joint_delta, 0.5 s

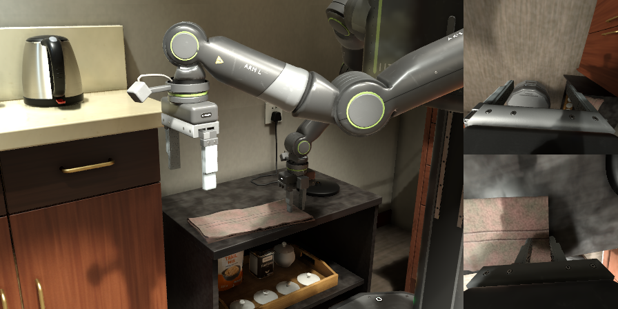R joints -51 36 96 40 -46 86, 17 -465 482, 0 0 -100, -99 13 0, 35. L joints 65 -22 52 -3 -113 32, 593 -91 826, 0 0 -100, 0 -100 0, 110. Torso joints 580. Camera 939 556 1083, -53 -80 -30, -83 55 0

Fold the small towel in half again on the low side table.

R506496491502500492494 L500500499500500500500
